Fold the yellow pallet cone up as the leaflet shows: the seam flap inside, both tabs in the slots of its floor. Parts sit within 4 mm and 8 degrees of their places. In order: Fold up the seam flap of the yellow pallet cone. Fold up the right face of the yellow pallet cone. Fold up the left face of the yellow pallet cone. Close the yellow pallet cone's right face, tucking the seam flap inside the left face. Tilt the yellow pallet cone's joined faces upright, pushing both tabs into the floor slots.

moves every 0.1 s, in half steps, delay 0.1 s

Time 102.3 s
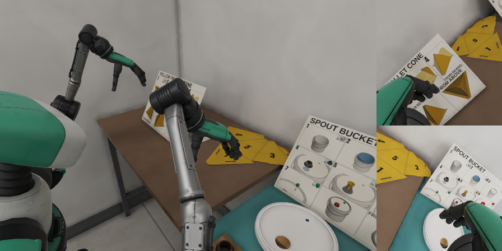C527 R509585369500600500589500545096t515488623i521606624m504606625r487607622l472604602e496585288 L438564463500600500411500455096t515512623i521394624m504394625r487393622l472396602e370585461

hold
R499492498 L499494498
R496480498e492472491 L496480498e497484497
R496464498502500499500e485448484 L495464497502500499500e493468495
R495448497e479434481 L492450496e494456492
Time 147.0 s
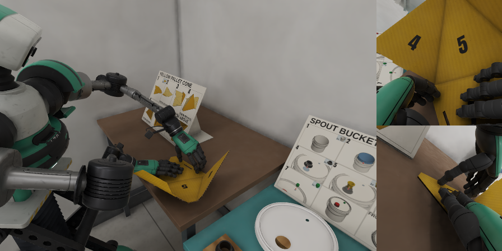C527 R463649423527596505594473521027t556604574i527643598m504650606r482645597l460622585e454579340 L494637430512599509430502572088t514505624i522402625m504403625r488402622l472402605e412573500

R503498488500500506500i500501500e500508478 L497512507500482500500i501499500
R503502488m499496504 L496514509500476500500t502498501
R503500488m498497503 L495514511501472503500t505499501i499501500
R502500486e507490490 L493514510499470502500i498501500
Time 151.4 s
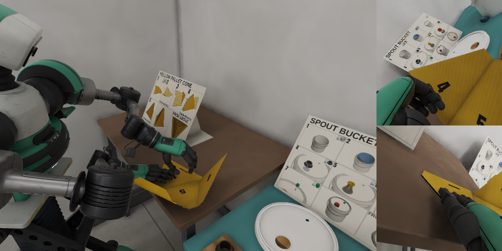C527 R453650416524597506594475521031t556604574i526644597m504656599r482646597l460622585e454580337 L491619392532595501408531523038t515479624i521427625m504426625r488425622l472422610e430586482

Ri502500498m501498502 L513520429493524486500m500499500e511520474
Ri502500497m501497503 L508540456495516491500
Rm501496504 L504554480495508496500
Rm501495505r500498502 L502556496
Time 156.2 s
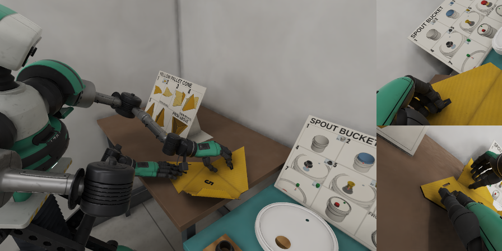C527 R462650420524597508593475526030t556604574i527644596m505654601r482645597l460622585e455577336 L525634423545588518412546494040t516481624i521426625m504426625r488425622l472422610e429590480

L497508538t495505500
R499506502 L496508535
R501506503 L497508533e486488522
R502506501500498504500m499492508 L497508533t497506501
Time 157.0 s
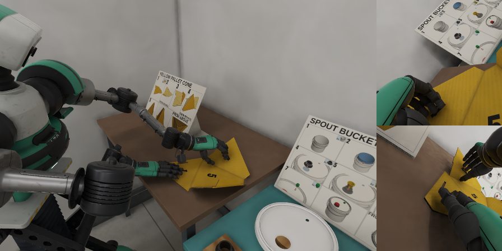C527 R462650421524597508592474528030t556604574i527644596m505654601r482645597l460622585e455577336 L523634433545587518412547494039t514480624i521426625m504426625r488425622l472422610e424587487

hold
Rm498491509 Lt498508500m500499500
R498510499m498492508 L503492508500500506500t498515500i500494500m500494500r500494500l500495500
R498514499498500506500 L506464507496502516500t498522499i500488500m500488500r500489500l500489500
R496520498m499491509 L511436509492504523500t499527497i500484500m500484500r500484500l500486498
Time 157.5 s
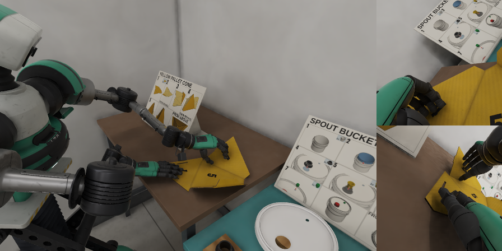C527 R462651421525597508592474528031t556604574i526644596m504655600r482646596l460622585e455577336 L523632434540590517409542493057t513492625i521421625m504420625r488420622l472417610e425585487

R497522497i500499501 L512420512491504527500t502516499i500483500m500483500r500483500l500487496
R497522497m500489511 L515422521491504531500t502505500i500488500m500488500r500488500l500491496e517446511
R497518497498500510500i501498503m500488512 L515430532492504534500t502497501l500493497
Ri501498503r501497504 L516434539491502535500t501496501l499494498
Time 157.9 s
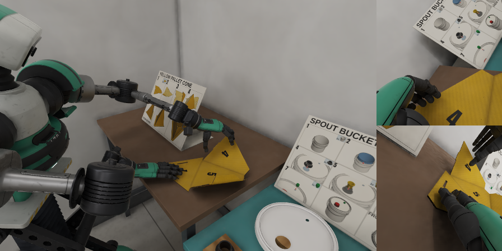C527 R462652421526596509592473528032t556604574i526646594m504657597r482648594l460622585e455578337 L525616438521597510403522494087t514506624i521403626m504403625r488403622l473406607e428575490

Ri501497504m500488513r501496505 L516436539491502535500
L519442538491502535500
Ri500495506 L516456539491502535500
Ri500496505m499487514 L514474543493500536500
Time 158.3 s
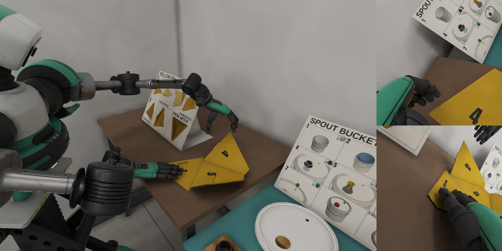C527 R462652421526596509592472528032t556604574i527646594m504657597r482648594l460622585e455578337 L527605446496600504400496495086t515504624i521403626m504403625r488403622l472402606e433568487

Ri500495506m499486515r501495506 L515490546493498536500
Rm499485516r501494506 L518502545493498536500
L520510545494498534500
Ri500495506m499483517r501493507 L515510532496498524500
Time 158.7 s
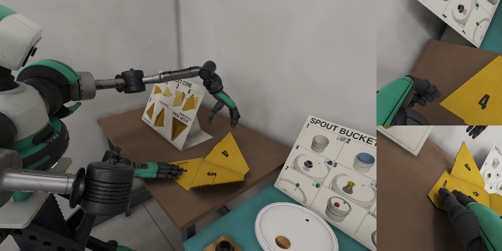C527 R462652421526596509592472528032t556604574i527645595m504656598r482647595l460622585e455578337 L529604455471596498405470495086t515504624i521403625m504403625r488403622l472402606e441565479

Ri500494506m499482518 L508506517499498513500
L502502505
Ri500494507m499481518r500493507
Ri500494507r500493507
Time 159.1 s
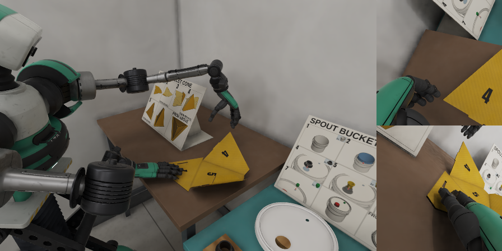C527 R462651421527596509592472528031t556604574i527644595m504656599r483646596l460622585e455578337 L530604457465594497406465494086t515504624i521403625m504403625r488403622l472402606e443564477

Rr500493508
Rm499481518 L504508500
R496522498i500494507m499480518 L510532496501500498500
R496524498 L515556491503500499500
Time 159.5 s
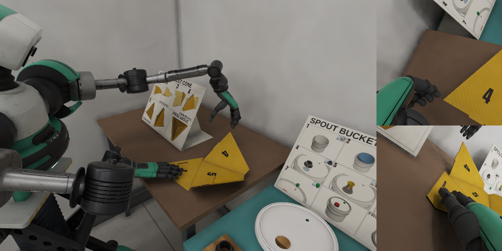C527 R462651421527596509592472528031t556604574i527644596m504655600r482645597l460622585e455578337 L530607457466594497406466494086t515504624i521403625m504403625r488403622l472402606e443565476

Ri500494506m499479518 L504560484
Ri500493507m499479519 L491548481
R497522497m499478520r500493508 L477528482501502498500e481512525
Ri499493507 L473508482499504497500
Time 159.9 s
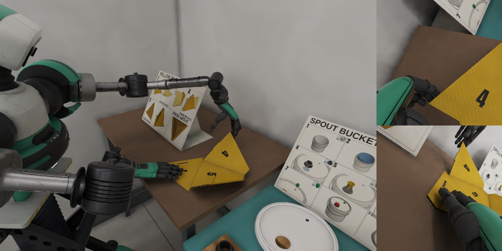C527 R462652421527596509592471527031t556604574i527645595m505655599r483646596l460622585e455578337 L529617453466594499406466494086t515504624i521403625m504403625r488403622l472402606e442569477

Ri499492508m499477520r500492509 L471490486500506496500
Rm499476521 L467478486500510494500
L455460483499514487500
R496522498i499492508m498475521r500493508 L442450478497520481500
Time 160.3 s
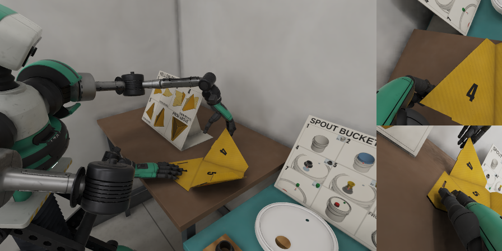C527 R462652421528596509592471527031t556604574i527644596m505655600r483646597l460622585e455578337 L522612449472596501404472501086t515504624i521403625m504403625r488403622l472402606e435569485

Ri499492509r500491509 L439458474496526479500
L445474470496530479500
Ri499492509m498474521 L451490466495532481500i501500500
Rm499474522r500492508 L455500463494534482500
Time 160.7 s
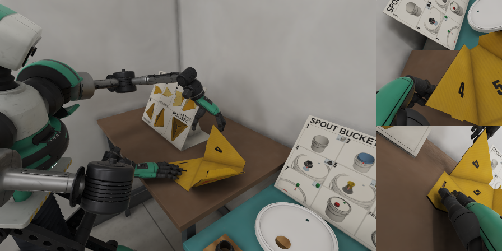C527 R462651421528596508592471527030t556604574i527644596m504655600r483645597l460622585e455578338 L510606443489599503403488521086t515504624i521403625m504403625r488403622l472402606e424569495

L460508461494536484500
L465516459493536486500
Rm498473522 L473524456493538491500
L480526459495536496500e495504502
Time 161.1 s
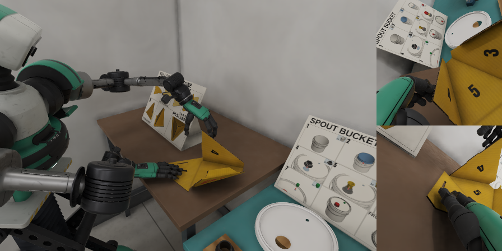C527 R462651421528596508592471527030t556604574i527644596m504655600r482645597l460622585e455578338 L503609434500600500413500549086t515504624i521402625m504403625r488403622l472402606e417570499

L489518474498522499500
Rm499472522r500492508 L498508490
Rm499472523
hold
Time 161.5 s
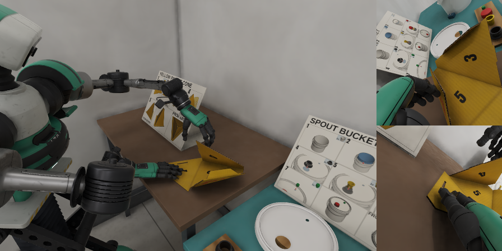C527 R462651421528596509592471527030t556604574i527644597m504654601r482645597l460622585e455578338 L502611431501600500416501554086t515504624i521403625m504403625r488403622l472402606e417570499

Ri499492508 L502504496500504500500
R496518498m498471523 L495518485499516502500
R494514498 L491532470501528503500
Ri499492507 L493546465501534503500
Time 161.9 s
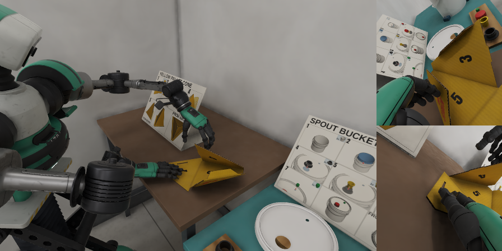C527 R462651421528596509592471528029t556604574i526642598m504653602r482644599l460622585e455577337 L501614428500600500422500562086t515504624i521402625m504403625r488403622l472402606e418572498

Rm499472521 L500552465500534500500
L506558470500534500500
Ri500495505m500473520 L509560473500534500500
Rm500474520r500495505 L510556481500530500500
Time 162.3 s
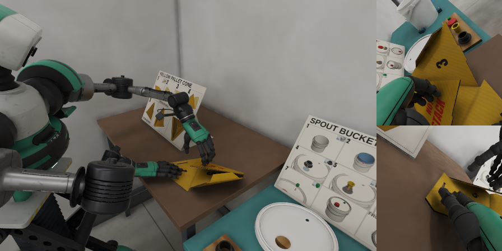C527 R462650421528596509592471528027t556604574i526641599m504652604r482642600l460622585e455577337 L501625422500600500439500579086t515504624i521403625m504403625r488403622l472402606e422577493

Ri500496504m500475519 L507548488500526500500
Rr501496504 L507538494500522500500
Ri500496504 L505530498500518500500
Ri500497504m500476519r501497503 L504518500
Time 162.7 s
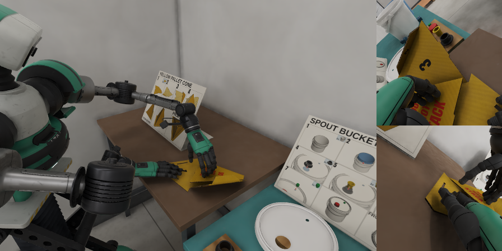C527 R462651421528596509592471528028t556604574i526641599m504652603r482643600l460622585e455577337 L503633420500600500453500588086t515504624i521402625m504403625r488403622l472402606e425581490

Ri500497503
Rr500498503
Ri500497503m500476519
R496514498m500477519r500498503 L502506501
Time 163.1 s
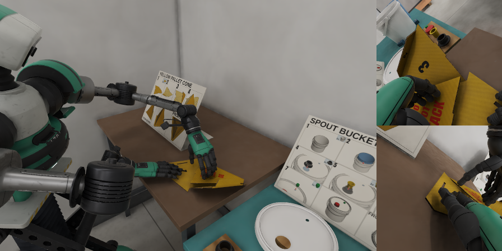C527 R462651421527596509592471527028t556604574i527642598m504653603r482644599l460622585e455577337 L503634420500600500454500589086t515504624i521402625m504403625r488403622l472402606e425581489

R496492500496500516500 L503510499i500501500
R495468502i500498503m500477518r501499501 L503512499
R496448500496500516500i500501499m500478516r500501498
R489442500i500503496m501483511r500504495
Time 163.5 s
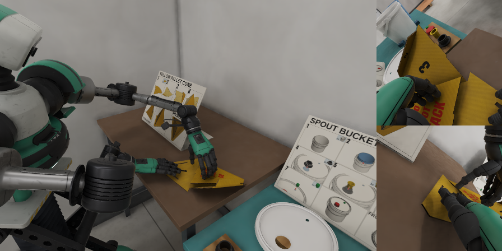C527 R461644421523597507593476528019t556604574i527640601m504635618r483641602l460622585e456574336 L503634420501600499454502589086t515504624i522404625m504403625r488403622l472402606e425581489

R464462498499504508500i500503496m501493504r500503496e499504497
R438490498500508504500i500503497m501508495e485546509 Li499499500
R435516499500508504500m500518488r500503496e477568512
R450532500499506502500m500518487r499503496e476560511
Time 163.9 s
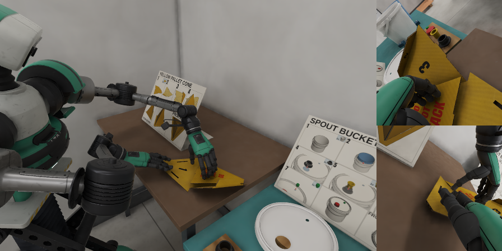C527 R449641421519598506595480524024t556604574i527644597m504642613r483642602l460622585e454579337 L503634420501600498454502589086t515504624i521403625m504403625r488403622l472402606e425581489

R473544497e484534513
R491548496m500506493e493510512
R500548496m500504495r500503496e497500512
R503542499m500504495e497500512 Li499499500
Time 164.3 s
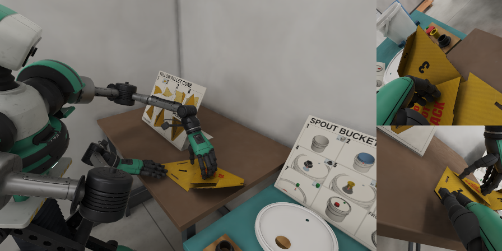C527 R447649420521598505595479523030t555604574i527644597m505654601r482642601l460622585e452584339 L503634420501600499454502589086t515504624i521403625m504403625r488403622l472402606e425581489

R503530499i500500499m499502498e499500508
Ri500499501m499500500r500501498
Ri500497503 Li500499500
Ri501497504m500497504r500500499
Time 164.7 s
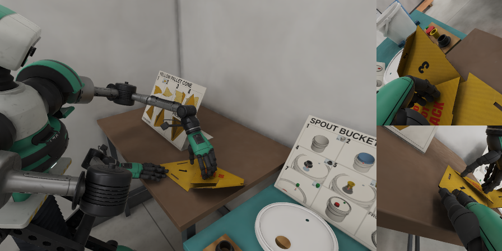C527 R447651420524597506594475523034t555604574i526647593m504658595r482646596l460622585e452583341 L503634420501600499454502589086t515504624i521403625m504403625r488403622l472402606e425581489

Rm500495506r500499500 L502502501
R503514497m500494507r500499500 L502464494504500502500
R503516497i501495506m500494508r500499500 L502420490e513466505
Ri500494507m500493509r500499500 L500388489500500500500
